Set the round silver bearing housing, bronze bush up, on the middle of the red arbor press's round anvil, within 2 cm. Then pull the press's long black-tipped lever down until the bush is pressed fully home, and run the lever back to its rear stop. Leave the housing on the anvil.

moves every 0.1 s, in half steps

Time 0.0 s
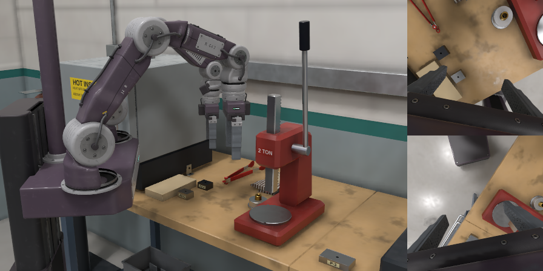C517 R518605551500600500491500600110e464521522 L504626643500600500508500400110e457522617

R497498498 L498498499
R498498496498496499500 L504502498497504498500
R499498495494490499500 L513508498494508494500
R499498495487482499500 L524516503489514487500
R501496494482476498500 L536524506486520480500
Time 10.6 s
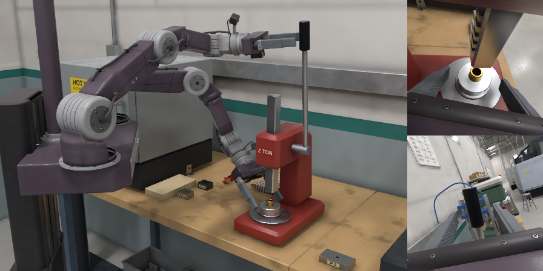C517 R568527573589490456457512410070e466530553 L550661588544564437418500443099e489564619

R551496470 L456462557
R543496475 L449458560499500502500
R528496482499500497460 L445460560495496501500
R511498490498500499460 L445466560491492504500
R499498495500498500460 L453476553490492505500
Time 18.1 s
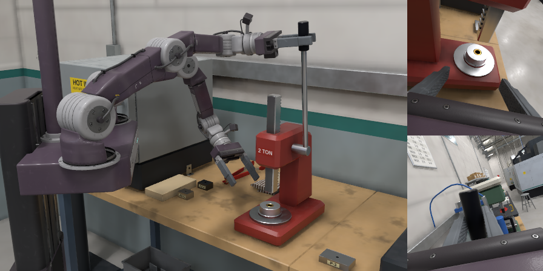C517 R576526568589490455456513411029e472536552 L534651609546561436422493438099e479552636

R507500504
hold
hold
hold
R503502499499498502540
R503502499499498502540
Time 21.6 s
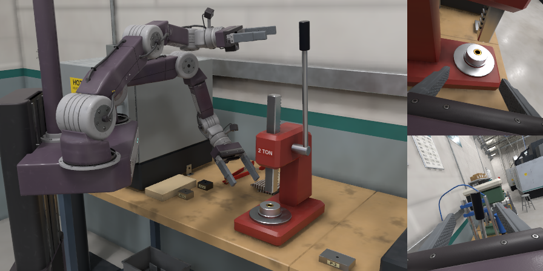C517 R548523583589490456457511410080e456526556 L534651609546561435422493438099e479552636

done
